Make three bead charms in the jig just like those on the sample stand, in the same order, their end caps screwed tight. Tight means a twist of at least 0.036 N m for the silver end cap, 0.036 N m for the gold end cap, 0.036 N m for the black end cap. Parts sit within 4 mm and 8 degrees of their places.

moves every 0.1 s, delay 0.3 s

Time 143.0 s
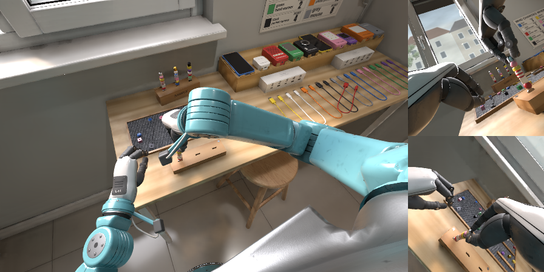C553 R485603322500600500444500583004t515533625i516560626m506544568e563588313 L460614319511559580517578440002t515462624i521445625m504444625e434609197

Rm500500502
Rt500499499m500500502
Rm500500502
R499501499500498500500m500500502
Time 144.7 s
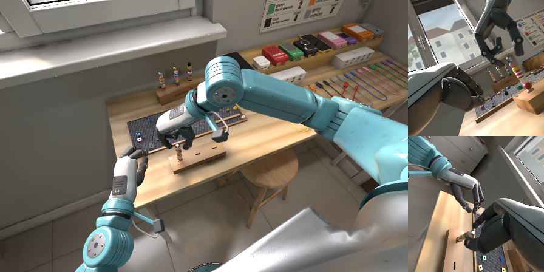C553 R484603321501600500400501503015t515526624i515568625m507543574e576577319 L460614319511559580517578440002t515462624i521445625m504444625e434609197

R500499500500466500500
R500500500500467500500
R500500500500467499500
R500500500500466499500
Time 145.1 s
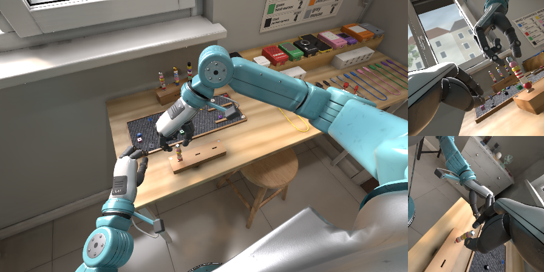C553 R484603322500600500410500456015t515526624i515568625m507543574e573574322 L460614319511559580517578440002t515462624i521445625m504444625e434609197

R499500500500466500500t500501500i500499500
R499500500500466500500t501504499i501497499m500500499
R500500500500468500500t500501500i500499500m499500500
R500500500501471500500
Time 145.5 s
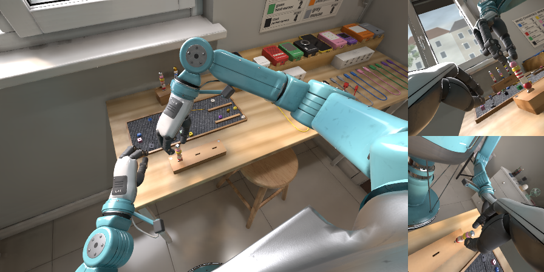C553 R484603321500600500442500419015t515526624i515568625m507543574e563572325 L460614319511559580517578440002t515462624i521445625m504444625e434609197

R500500500501476500500t500503500i500496500m500500499e481487505
R500500500500482499500t501506499i501493499m500500497e488483507
R500500500500489499500t500500501i500499500m500500501
Rt500500501i499500500m500500502
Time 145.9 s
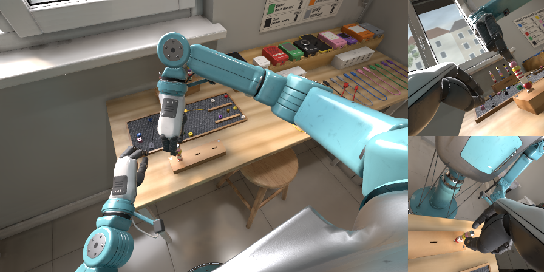C553 R484603321499600500482500402013t515527624i515567625m506543574e551569327 L460614319511559580517578440002t515462624i521445625m504444625e434609197

Rt500504499i500497499m500501500
Rt499500500i500501501m500501501
Rt500499500i500502501
Rt500497501
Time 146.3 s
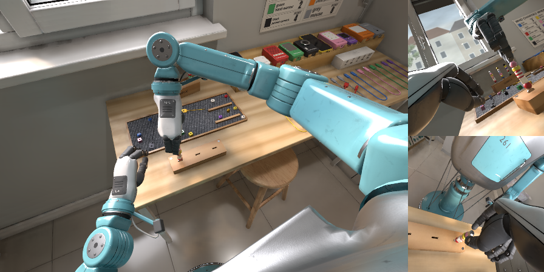C553 R484603321500600500496500400009t515530624i515563625m506543574e548565328 L460614319511559580517578440002t515462624i521445625m504444625e434609197

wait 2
Rt500503500i500497500
Rt500506500i500495500
Rt500506500i500494500
Rt500505500i500494500
Rt500505500i501494500
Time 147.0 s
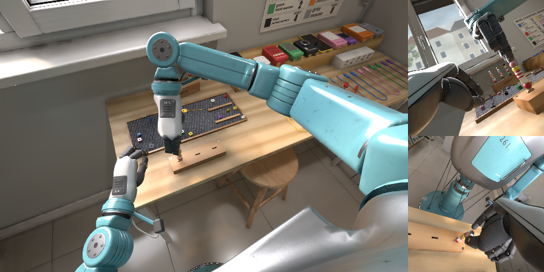C553 R484603321500600500495500400009t515530625i516564626m506544574e548565328 L460614319511559580517578440002t515462624i521445625m504444625e434609197

Rt500504498i501495498m500500499
Rt501510496i502490496m500500497
Rt501516494i502485494
Rm500500497
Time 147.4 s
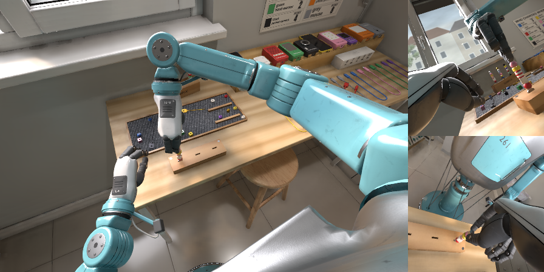C553 R484603321500600500495500400002t515535625i516559626m506544574e548565328 L460614319511559580517578440002t515462624i521445625m504444625e434609197

R500500500500503500500m500500497
R500500500500507500500t502516494i503485494m500500497
R500500500500512500500m500500497
R500500500500517501500m500500497
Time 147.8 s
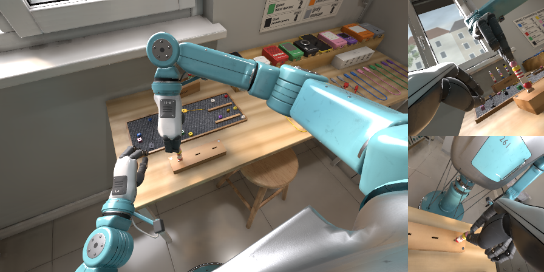C553 R484603321500600500495500400000t515536624i516557625m506544572e548565328 L460614319511559580517578440002t515462624i521445625m504444625e434609197

R500500501500519500500
R500500501500519500500t503515495m500500497e518500500
R500500501500518500500
R501500500500518500500m500500497
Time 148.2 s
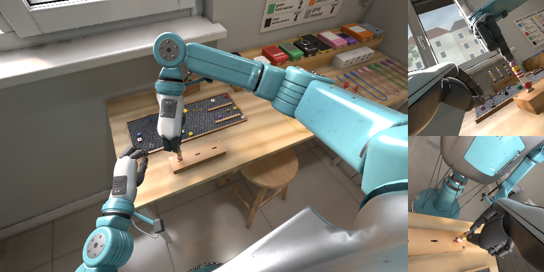C553 R484603321500600500479500402000t515536624i517557625m506544568e552566328 L460614319511559580517578440002t515462624i521445625m504444625e434609197

R501500500500519501500
R500500501500519501500
R500500501499519500500
R500500500499519500500
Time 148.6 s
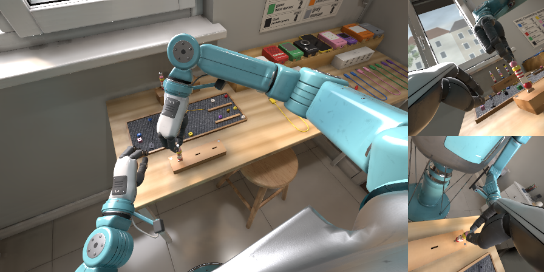C553 R484603322501600500454500411000t515536624i517557625m506544565e559567328 L460614319511559580517578440002t515462624i521445625m504444625e434609198

R500500500500518500500
R500500500500518500500
R499500500500519500500
R500499500500519500500
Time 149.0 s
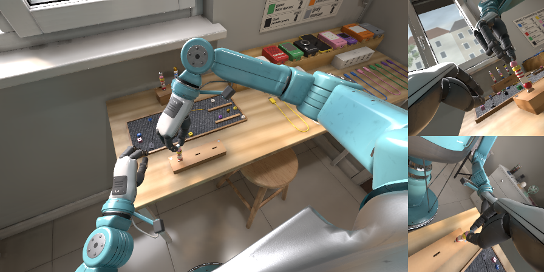C553 R484603322500600499431500427000t515536624i517557625m506544563e566568327 L460614319511559580517578440002t515462624i521445625m504444625e434609197

R500499500500518500500
R500500501500518500500
R500500500500519500500
R501500500500519500500
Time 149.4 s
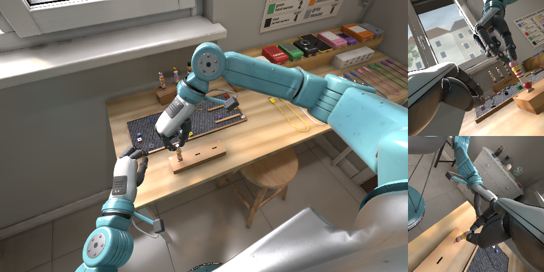C553 R484603322500600499415500448000t515536624i517557625m506544563e571568325 L460614319511559580517578440002t515462624i521445625m504444625e434609197

R500500500500519501500
R500500500500519500500
R501500500500519500500
R501500500500518500500
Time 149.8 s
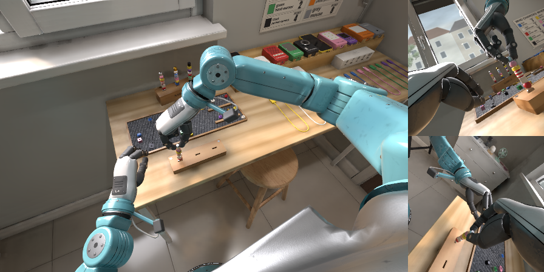C553 R484603322500600499405500470000t515536624i517557625m506544563e576569324 L460614319511559580517578440002t515462624i521445625m504444625e434609197

R500500500500518500500
R500500500500519500500
R500500500500519500500t503516495m500501499
R501500500500519500500e499503499
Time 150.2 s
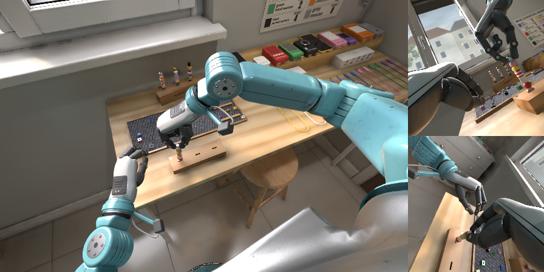C553 R484603322500600499400500496000t515536624i517557625m506544563e579570322 L460614319511559580517578440002t515462624i521445625m504444625e434609197

R501500501500519500500
R500501501500519500500
R500500500500518500500
R500500499500518499500
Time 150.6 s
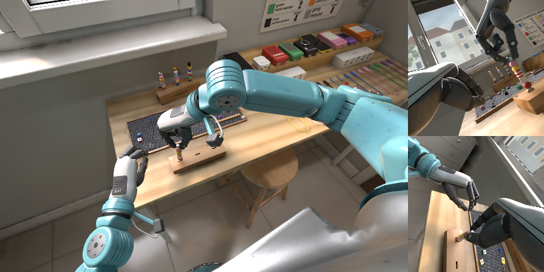C553 R484603322499600499404500527000t516536624i517557625m506545563e578572321 L460614319511559580517578440002t515462624i521445625m504444625e434609197

R500500499500518500500
R500501499500519500500
R501500499500519500500
R501500500500518499500
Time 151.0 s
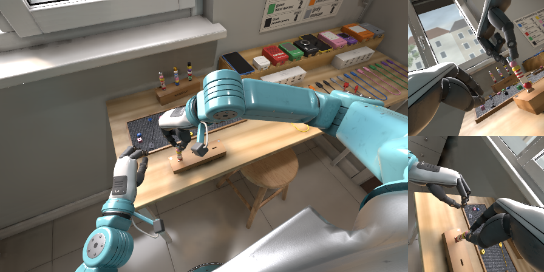C553 R484603322499600499414500551000t516536624i517557625m506545563e576574321 L460614319511559580517578440002t515462624i521445625m504444625e434609197

R500500500500515499500
R499501500500511500500
R500501500500506500500
R500500500
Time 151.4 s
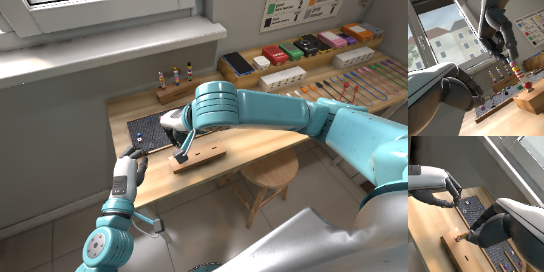C553 R485603322499600499431500572000t516536624i517557625m506545563e570578320 L460614319511559580517578440002t515462624i521445625m504444625e434609197

hold
hold
hold
Rt501508498i500493498
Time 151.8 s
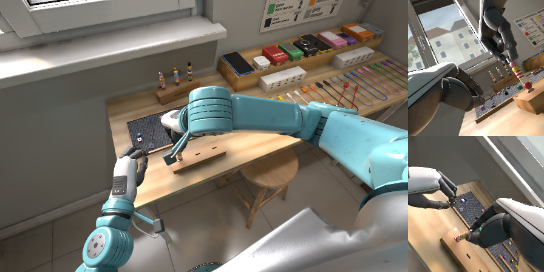C553 R484603322499600499439500579000t516536624i517557625m506545563e567580319 L460614319511559580517578440002t515462624i521445625m504444625e434609198

Rt499500500i500499500
Rt500499500i500501500
Rt500499500i500501500
Rt500498500i500502500
Rt500498500i500503500
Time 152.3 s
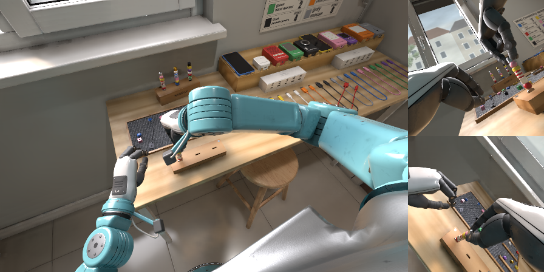C553 R484603322499600499439500579002t516535625i516558626m506545563e567580319 L460614319511559580517578440002t515462624i521445625m504444625e434609197

Rt500492499i500508499m500499504
Ri499507500
Rt500495500i499505500m500499507
Rm500500506
R500500499500498500500m500501504
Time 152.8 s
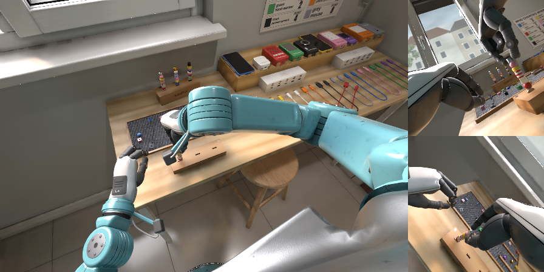C553 R484603322499600499439500579008t516531625i517562625m506545563e567580319 L460614319511559580517578440002t515462624i521445625m504444625e434609197

R499500498500494500500m500500502
R498500498500487500500m500500502
R499500499501480500500
R500500500500474500500m500500502
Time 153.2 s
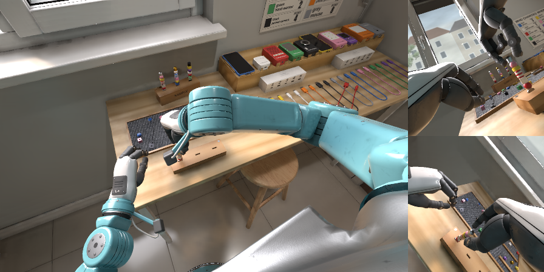C553 R484603322499600499437500578015t516526625i516568626m506544571e567580319 L460614319511559580517578440002t515462624i521445625m504444625e434609197

R501500500500470500500e522482505
R500500501500468501500
R500500501500467501500m500500501
R500500501500467501500
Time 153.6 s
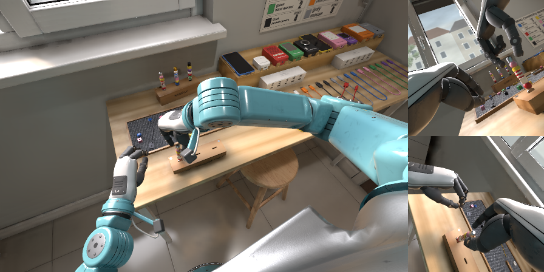C553 R484604321500600499416500555015t516526625i516568626m506544573e573577320 L460614319511559580517578440002t515462624i521445625m504444625e434609197

R500500501500467500500
R500500501500467500500
R500500500500467500500
R500500500500467500500
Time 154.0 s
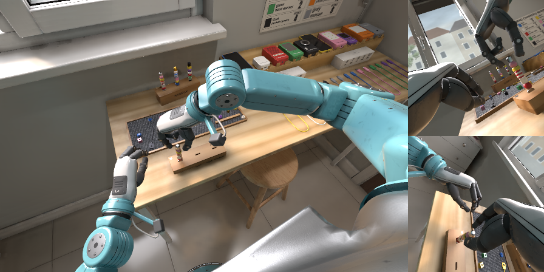C553 R484604321499600500401500511015t516526625i516568626m507544574e579570322 L460614319511559580517578440002t515462624i521445625m504444625e434609197

R500500500500467500500
R500500500500467500500
R500500500500467500500
R500500500500467500500
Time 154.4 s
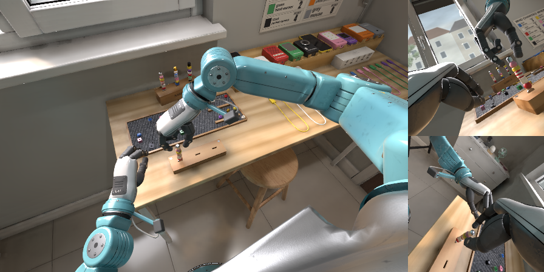C553 R484604322500600500407500464015t516526625i516568626m507544574e576567325 L460614319511559580517578440002t515462624i521445625m504444625e434609197

R500500500500467500500
R500500499500467500500t500502500i500499500
R500500499501467500500t500506499i500494499m500500499
R500499500501469500500t499503500i499498500m500499500
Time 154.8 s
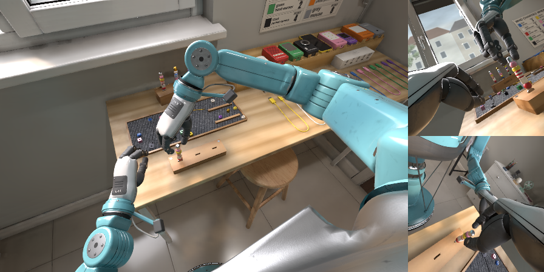C553 R484604322500600499433499426015t516526625i516568626m507544574e567567327 L460614319511559580517578440002t515462624i521445625m504444625e434609197

R500499500500472500500t500504499i500497499
R500499500500476500500t500509498i501492498m500500498
R500500500500482500500t500499500i500500501m499500500
R500500500501490500500i499502501m500500501
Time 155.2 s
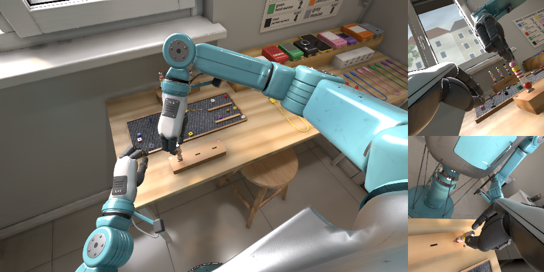C553 R484603321499600499468499405009t515530624i515564625m507544574e556565329 L460614319511559580517578440002t515462624i521445625m504444625e434609197

Ri499504501
R500500499500499500500
hold
hold
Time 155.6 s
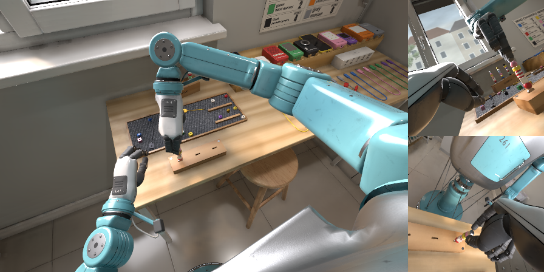C553 R484603322499600499495499400008t515531624i515563626m506543574e549564329 L460614319511559580517578440002t515462624i521445625m504444625e434609197

hold
Rt500503500i500497500
Rt500505500i501494500
hold
Rt500504500i501494500
Rt500504500i501494500
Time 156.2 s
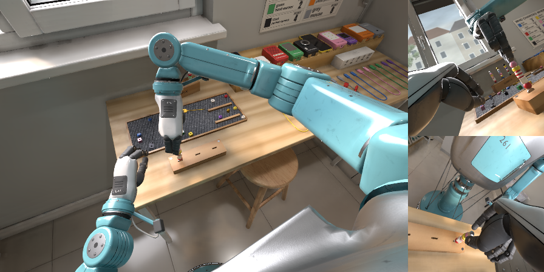C553 R484603321499600499495499400007t515531624i515563626m507543574e549564329 L460614319511559580517578440002t515462624i521445625m504444625e434609197

Rt500502499i500496499
Rt501509497i501491496m500500498
Rt502516494i503485493m500500497
Rt502518494i503484493m500500497
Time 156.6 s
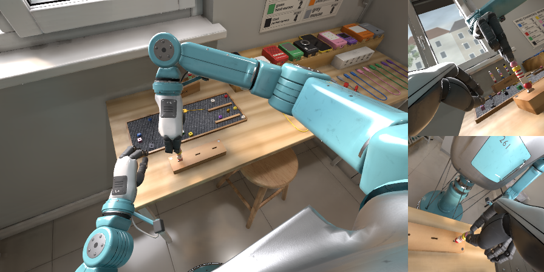C553 R484603321499600499495499400002t515534625i516558626m507543574e549564329 L460614319511559580517578440002t515462624i521445625m504444625e434609197

R500500501500503500500t502518494i503484494m500500497
R500500501500507500500m500500497
R500500500500513500500m500500497
R500500500500517500500t502516494i501483493m500500497
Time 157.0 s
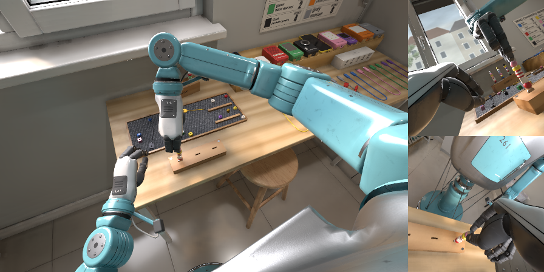C553 R484603321499600499495499400000t515535624i517556625m507543571e549564329 L460614319511559580517578440002t515462624i521445625m504444625e434609197

R500500500500518500500e517500500
R500500500500519500500m500500497
R500500500500519500500
R500500500500519500500m500500497
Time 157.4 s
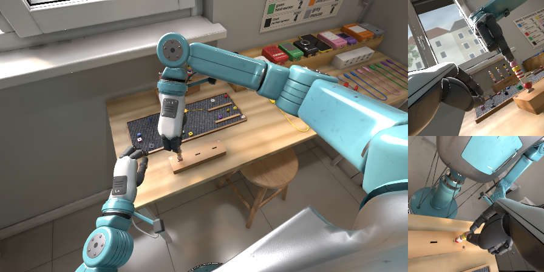C553 R484603321499600499479499402000t515536624i517557626m507543568e553565329 L460614319511559580517578440002t515462624i521445625m504444625e434609197

R500500501500518500500
R500500501500518500500
R501500501500519501500m500501499
R501500500500519501500
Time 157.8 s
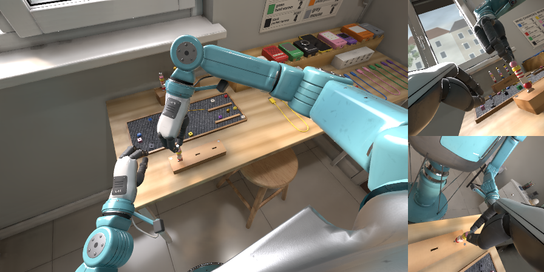C553 R484604321499600500450500413000t515536624i516557625m507544564e560566328 L460614319511559580517578440002t515462624i521445625m504444625e434609197

R500500499500519500500
R499500500500518500500
R500500500500518500500
R500500500500519500500
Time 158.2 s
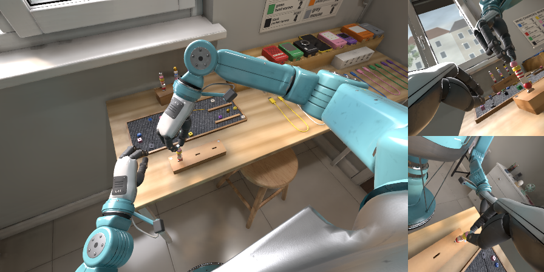C553 R484604322499600500429499430000t515536624i516557625m507544563e567567327 L460614319511559580517578440002t515462624i521445625m504444625e434609197

R500500500501519500500
R500500500501518501500
R500500500500518501500
R500500500500519500500
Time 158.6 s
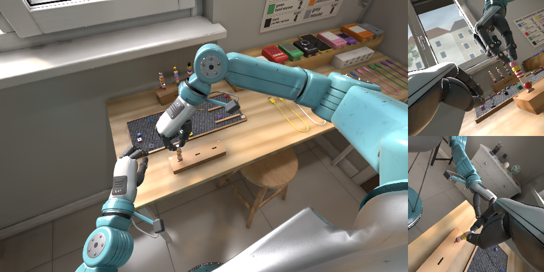C553 R484604322499600500413500451000t515536624i516557625m507545563e572567326 L460614319511559580517578440002t515462624i521445625m504444625e434609197

R500500500500519500500e508498498
R500501500500519500500
R501501500500519500500
R501500500500519500500
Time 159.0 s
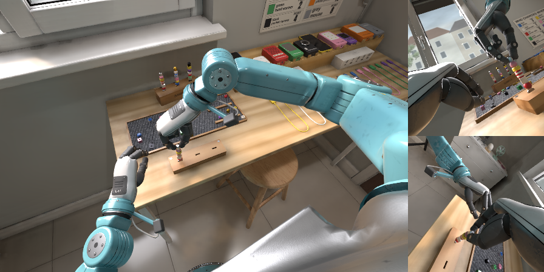C553 R484604322499600501403500477000t515536624i516557625m507545563e577568324 L460614319511559580517578440002t515462624i521445625m504444625e434609197

R501501500500518500500
R500501500500518500500
R500500500500519500500
R500500500500519500500
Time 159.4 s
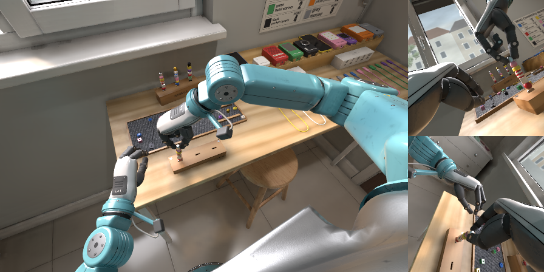C553 R484604322499600501400499504000t515536624i516557625m507545563e579568323 L460614319511559580517578440002t515462624i521445625m504444625e434609198

R501500500500519500500t504517494
R501500500500519500500
R500500500500519500500
R500500500500518500500
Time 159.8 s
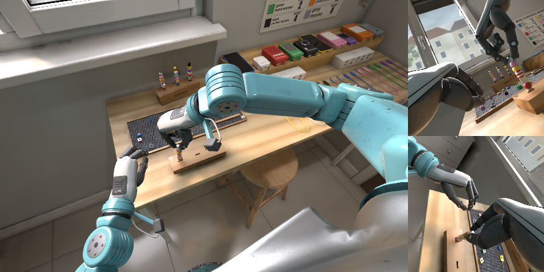C553 R484604322499600501405499530000t515536624i516557625m507545563e579571322 L460614319511559580517578440002t515462624i521445625m504444625e434609197

R500500500500518500500
R501500500500518500500
R500500499500519500500
R500500499501518499500
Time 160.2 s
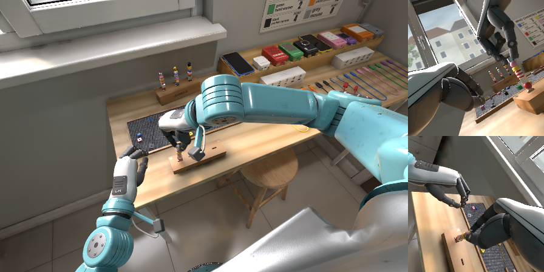C553 R484604322499600501416499554000t516536624i516557625m507545563e576574321 L460614319511559580517578440002t515462624i521445625m504444625e434609197

R499501499501515499500e484505501
R499501500500511499500
R500500500500506500500
hold
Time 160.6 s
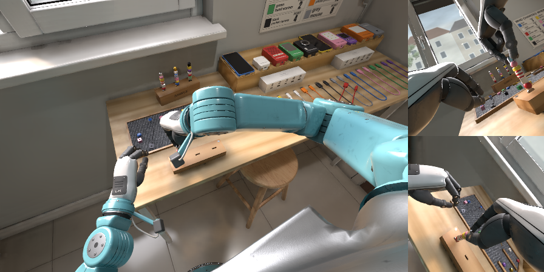C553 R484604322500600502431499573000t516536624i516557625m507545563e570578320 L460614319511559580517578440002t515462624i521445625m504444625e434609197

R501500500500501500500
Rt501517494
hold
hold
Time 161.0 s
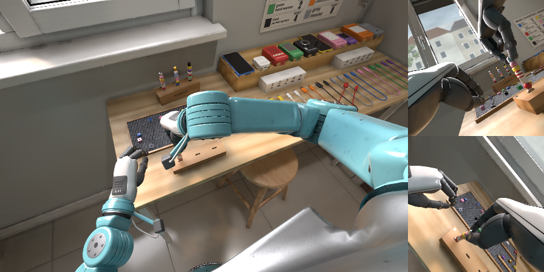C553 R484604322500600502439499579000t516536624i516557625m507545563e567579320 L460614319511559580517578440002t515462624i521445625m504444625e434609197

R499500500
R499499500
R499498499
R499498499
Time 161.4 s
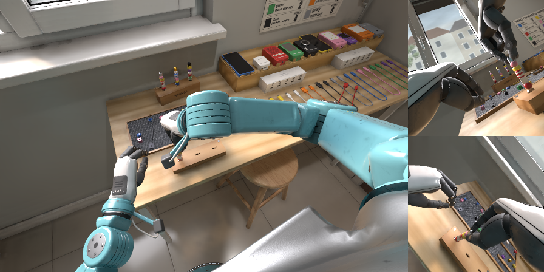C553 R484604322500600502440499580000t516536624i516557625m507545563e567579320 L460614319511559580517578440002t515462624i521445625m504444625e434609197

hold
hold
hold
R500501500
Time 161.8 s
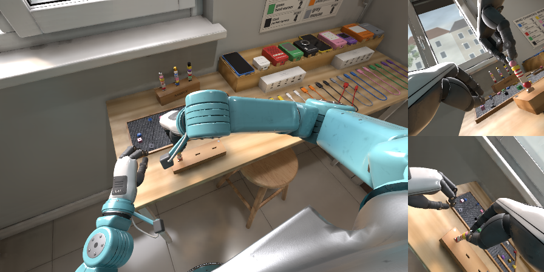C553 R484603322500600502440499580000t516536624i516557625m507545563e566579320 L460614319511559580517578440002t515462624i521445625m504444625e434609197

R500502500
hold
R500501500
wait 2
Rt501508497i502491497
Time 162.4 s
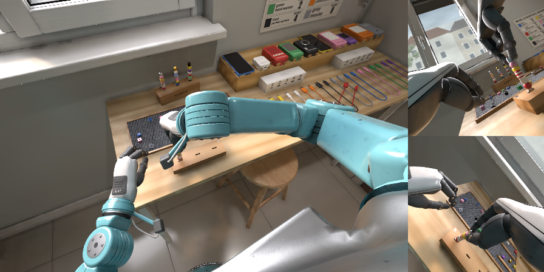C553 R484604322500600502440499580000t516536624i516557625m507545563e566579320 L460614319511559580517578440002t515462624i521445625m504444625e434609197

Rt501500500i500499500
Rt500499500i500501500
Rt500499500i500502500
Rt500499500i500502500
Rt500498500i499503500
Rt500492500i499508500m500500502
Rt500493500m500499507
Rt500496500m500500505
Rm500500503
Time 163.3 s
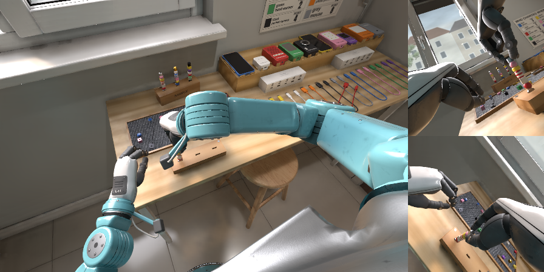C553 R484604322500600502440499580006t515532624i516560626m507545563e566579320 L460614319511559580517578440002t515462624i521445625m504444625e434609197

Rm499500502
hold
R500500500500497500500m500500502
R500500499500493500500m500500502
R500500499500486500500m500500502
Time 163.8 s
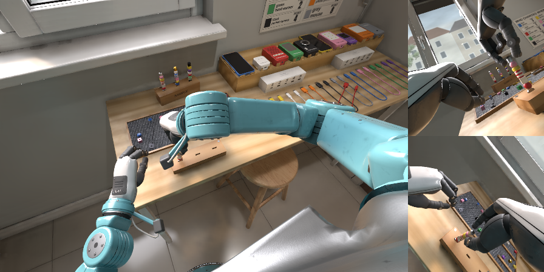C553 R484604322500600502440499580014t515527624i515567626m507544569e566579320 L460614319511559580517578440002t515462624i521445625m504444625e434609197

R500500500500479499500m500500502
R500500500500474499500m500500502
R500500500500470500500m500500502
R500499501499467500500
